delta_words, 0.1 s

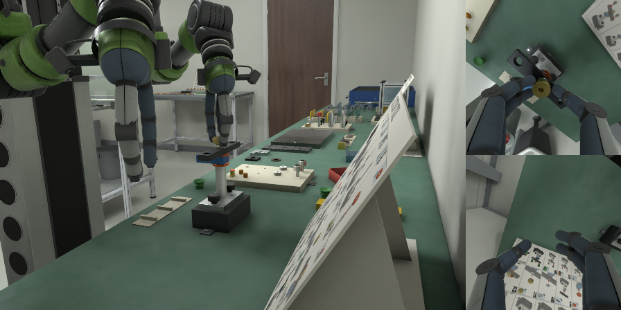R -113 101 422, 0 100 0, -12 0 99, 38, tips 0 -28 145, 12 27 147, -12 27 147. L -28 133 744, -1 100 3, 27 4 -96, 27, tips 0 23 145, 12 -21 146, -12 -23 146. Base. Camera 313, -1 23 97, 100 3 0

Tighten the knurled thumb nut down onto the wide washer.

R right 0t500500501i500500500m500500500 L left 1 up 1 away 1 cw 18 close 4t500498500i500502500m500501500 B500500500
